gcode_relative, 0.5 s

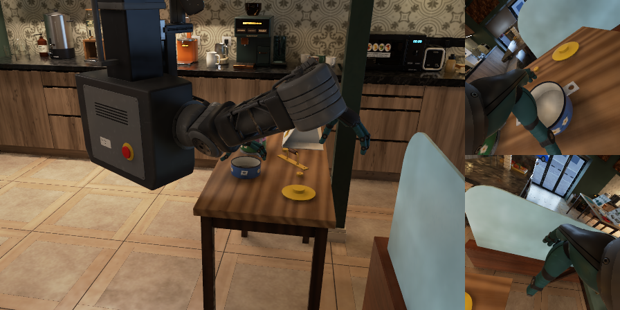R 362 -445 1053, 14 5 -99, 26 -96 -1, 96, tips 15 -12 123, 21 106 124, 4 106 125, -13 107 122. L 477 8 834, 4 -6 -100, -56 83 -8, 96, tips 15 36 106, 21 -130 107, 4 -130 108, -13 -131 105. Base. Camera -628 -878 1438, 70 60 -38, 65 -76 0

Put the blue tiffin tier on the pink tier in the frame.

T2 G91 G1 X-0.9 Y0.5 Z-14.4
